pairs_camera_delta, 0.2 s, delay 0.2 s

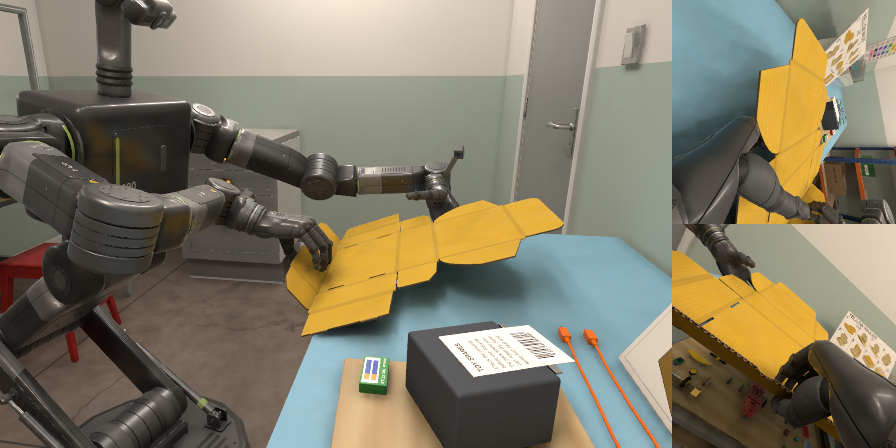R -38 79 905, 46 86 22, 89 -41 -21, 15, tips 15 31 124, 22 61 126, 3 61 125, -12 60 121, -28 59 110. L 198 -26 1007, -67 16 -72, -61 -67 42, 89, tips 15 5 125, 21 -99 125, 4 -99 126, -13 -99 122, -27 -98 105. Base. Camera 356, 0 -96 -29

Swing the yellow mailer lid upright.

R: position x=+14 y=+7 z=+7 rotation rx=+0.1 ry=-2.6 rz=-3.4 grip=+53 thumb thumb_x=+0 thumb_y=-29 thumb_z=+0 index index_x=+0 index_y=+28 index_z=+0 middle middle_x=+1 middle_y=+28 middle_z=+0 ring ring_x=+0 ring_y=+28 ring_z=+0 little little_x=+1 little_y=+30 little_z=+0 | L: position x=+0 y=+0 z=+0 rotation rx=-0.1 ry=+0.0 rz=+0.0 grip=-1 thumb thumb_x=+0 thumb_y=+0 thumb_z=+0 index index_x=+1 index_y=+1 index_z=+1 middle middle_x=+0 middle_y=+0 middle_z=+0 ring ring_x=+0 ring_y=+0 ring_z=+0 little little_x=+0 little_y=-1 little_z=+0 | base forward=+0 left=+0 turn_left=+0.0
